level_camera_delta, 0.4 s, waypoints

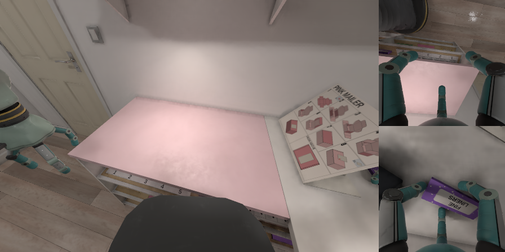R 771 503 196, 0 100 0, 40 0 92, 73, tips 0 -43 146, 39 22 147, -39 23 147. L -398 329 224, 0 100 0, -92 0 -38, 105, tips 0 60 147, 53 -30 147, -53 -30 147. Base. Camera 518, 0 66 75, 100 0 0

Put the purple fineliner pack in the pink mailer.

R500500499500500500486t500508500i493497500m507496500 L500500500500500500501t500500500i500500500m500500500 B500500501
